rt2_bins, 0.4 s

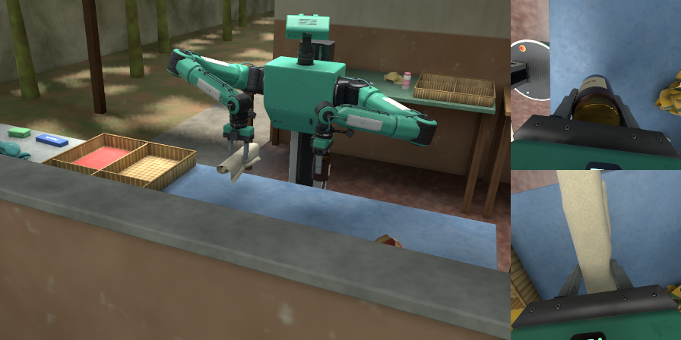R 557 -89 162, 0 -1 -100, 0 100 -1, 51. L 527 236 167, 0 0 -100, 100 0 0, 64. Base. Camera 2156 657 903, -84 -35 -41, -40 92 2

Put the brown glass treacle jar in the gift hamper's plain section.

0 128 129 128 128 128 128 142 128 129 128 128 128 128 126 128 124 128
